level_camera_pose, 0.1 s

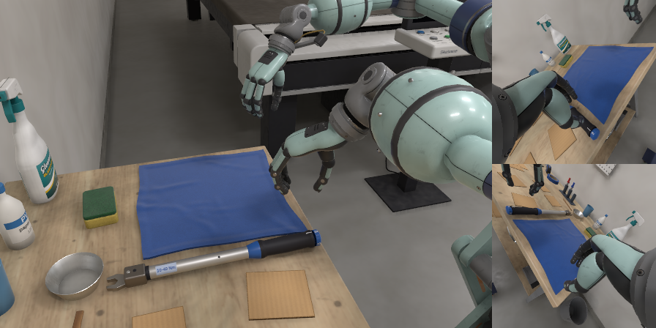R 45 416 871, -1 100 -2, -72 -2 -69, 40, tips 15 18 124, 21 73 125, 4 74 125, -12 73 122. L 97 421 576, -2 100 0, 98 2 -21, 40, tips 15 -19 124, 21 -74 126, 4 -74 125, -12 -75 122. Camera 555, 0 55 83, 100 1 0
R511604468499600498428498431040t500500500i500500500m500500500r500500500 L524605394498600500598502479040t500500500i500500500m500500500r500500500

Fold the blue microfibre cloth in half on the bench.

R506610466498600498437497422030t500501500i500499500m500498500r500499500 L522612399497600501596503473040
